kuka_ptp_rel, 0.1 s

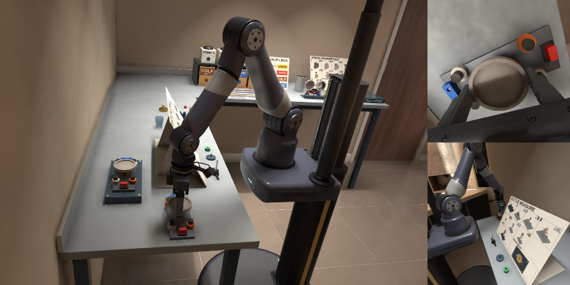R joints -25 46 99 0 36 -148, 434 171 59, 0 0 -100, 14 99 0, 78. Torso joints 593. Base. Camera 554 989 676, -22 -88 -43, -98 19 11

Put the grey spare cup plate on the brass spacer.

PTP_REL {A1 -0.12, A2 0.07, A3 0.10, A4 0.00, A5 -0.17, A6 0.12}
GRIP(68.1)
